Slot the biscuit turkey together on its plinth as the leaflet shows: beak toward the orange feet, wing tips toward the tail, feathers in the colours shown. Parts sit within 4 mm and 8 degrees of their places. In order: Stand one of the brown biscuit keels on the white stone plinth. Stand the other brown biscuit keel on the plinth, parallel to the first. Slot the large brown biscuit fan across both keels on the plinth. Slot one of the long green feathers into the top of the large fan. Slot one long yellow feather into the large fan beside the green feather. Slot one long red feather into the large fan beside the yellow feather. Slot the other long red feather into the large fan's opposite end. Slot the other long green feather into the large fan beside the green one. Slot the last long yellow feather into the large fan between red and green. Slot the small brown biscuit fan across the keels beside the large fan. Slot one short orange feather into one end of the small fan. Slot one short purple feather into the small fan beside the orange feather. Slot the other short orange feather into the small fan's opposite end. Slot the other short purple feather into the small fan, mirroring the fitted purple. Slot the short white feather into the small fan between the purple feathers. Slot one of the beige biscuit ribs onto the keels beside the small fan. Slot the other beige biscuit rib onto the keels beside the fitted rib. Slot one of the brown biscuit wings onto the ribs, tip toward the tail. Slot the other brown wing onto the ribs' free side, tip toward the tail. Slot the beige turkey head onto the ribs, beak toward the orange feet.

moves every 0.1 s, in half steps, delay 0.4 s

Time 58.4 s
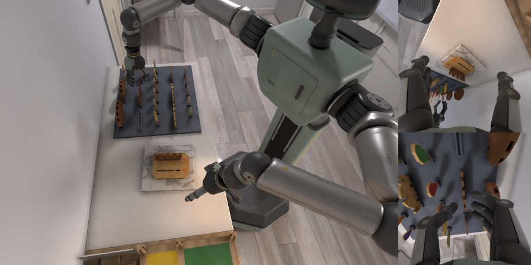C554 R438702468493600499401493488026t500477645i523521646m500521646r477520646e499616513 L517692332469591529431500428126t500576645i523426647m500426647r477426647e604612276

R500548498e489520489
R500540498500498502500
R500534500
R502524500
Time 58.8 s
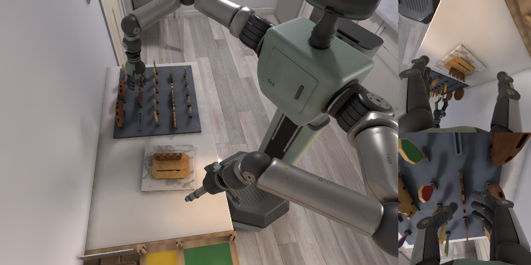C554 R437710468493600499401493488026t500477645i523521646m500521646r477520646e498617511 L517692332469591529431500428126t500576645i523426647m500426647r477426647e604612276

R502514500
R504506500
hold
R502498500
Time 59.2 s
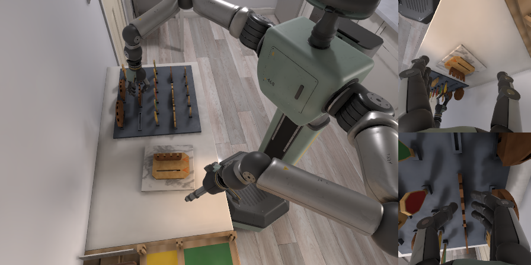C554 R436719468493600499401493487026t500477645i523521646m500521646r477520646e496620510 L517692332469591529431500428126t500576645i523426647m500426647r477426647e604612276

hold
Rt500501500i500499500m500499500
Rt500504500i500496500m500495500r500496500
hold
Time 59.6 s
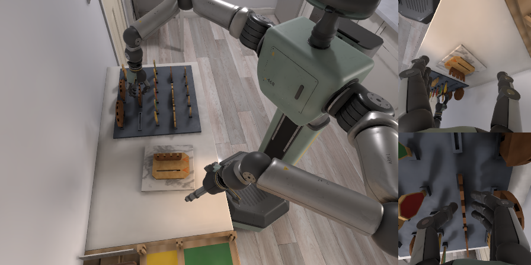C554 R436721468493600499401493487026t500477645i523521646m500521646r477520646e496621510 L517692332469591529431500428126t500576645i523426647m500426647r477426647e604612276

Rt500504500i500495500m500495500
Rt500504500i500495500m500495500r500496500
Rt500504500i500495500m500495500r500496500
Rt500504500i500495500m500495500
Rt500504500i500495500m500495500r500496500
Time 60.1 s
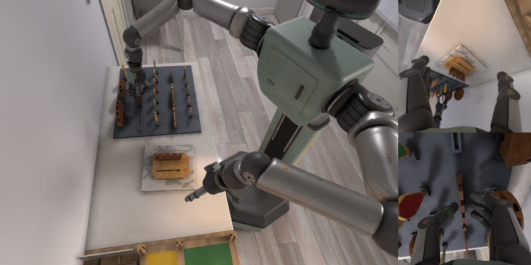C554 R436721468493600499401493487020t500480645i523518646m500517647r477518646e496621509 L517692332469591529431500428126t500576645i523426647m500426647r477426647e604612276

Rt500504500i500495500m500495500r500496500
Rt500504500i500495500m500495500r500496500
Rt500504500i500495500m500495500r500496500
Rt500499500i500498500m500500499r500496501
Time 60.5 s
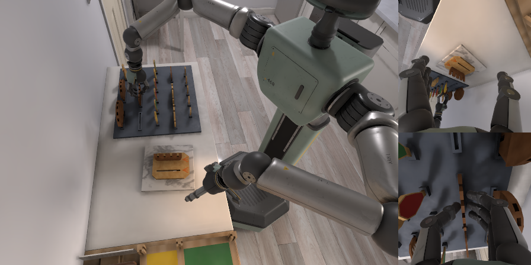C554 R436721468493600499401492487010t500484645i523512646m500512647r477514646e496621509 L517692332469591529431500428126t500576645i523426647m500426647r477426647e604612276

R504498500i500500499r500496501
Rt500502499i500498499m500498499r500501500
Rt500508497i500496499m500495499r500498498
Rt500513495i500493498m500492498r500496497
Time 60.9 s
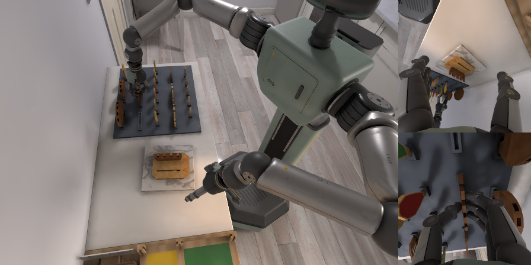C554 R436721468493600499401492487003t500487645i523508647m500508647r477509646e496621509 L517692332469591529431500428126t500576645i523426647m500426647r477426647e604612276

Rt500516493i500492497m500491497r500493497
R502494500m500491496
R504480500
R504464496
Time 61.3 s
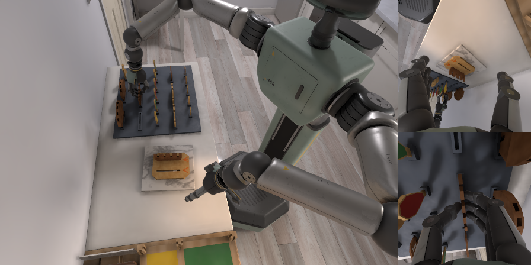C554 R436721468493600499401492487003t500487645i523507647m500507647r477508647e496621510 L517692332469591529431500428126t500576645i523426647m500426647r477426647e604612276

R506452479500498500500
R510450461500496500500
R514454442500494500500
R516462430502492500500
